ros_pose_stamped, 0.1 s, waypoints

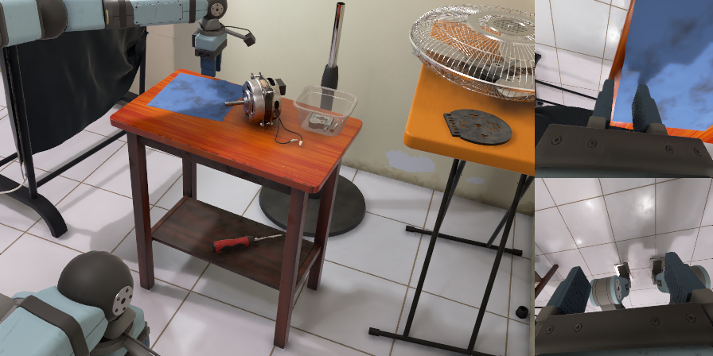R 510 39 670, 0 0 -100, 0 -100 0, 94. L 192 975 621, 0 0 -100, 7 -100 0, 26. Camera 804 -302 1312, -26 76 -59, 93 36 7
right_pose: {position: {x: 0.5101, y: 0.0385, z: 0.6703}, orientation: {x: 1.000, y: 0.000, z: 0.000, w: 0.000}}
right_gripper: {position: 0.0940}
left_pose: {position: {x: 0.1921, y: 0.9753, z: 0.6206}, orientation: {x: 0.999, y: 0.033, z: -0.001, w: 0.002}}
left_gripper: {position: 0.0259}

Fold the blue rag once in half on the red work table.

right_pose: {position: {x: 0.5100, y: 0.0384, z: 0.6708}, orientation: {x: 1.000, y: 0.000, z: 0.000, w: 0.000}}
left_pose: {position: {x: 0.1925, y: 0.9753, z: 0.5980}, orientation: {x: 0.999, y: 0.037, z: 0.007, w: 0.001}}
